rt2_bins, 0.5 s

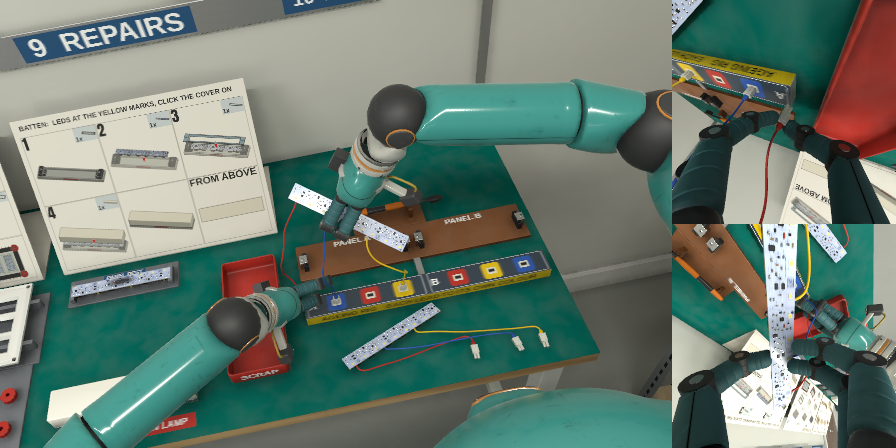R 505 142 234, 23 36 -90, -89 46 -4, 16, tips 0 -20 130, 12 15 131, -12 10 132. L 493 231 65, 60 -33 -73, 11 94 -33, 25, tips 0 7 142, 12 -13 142, -12 -57 146. Base. Camera -82 176 910, 65 -3 -76, -17 -98 -10

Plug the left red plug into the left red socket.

0 139 111 117 96 143 159 254 128 125 129 128 130 130 128 127 127 100 99 132 122 127 180 234 128 128 128 128 128 128 128 128 128 128 128 128
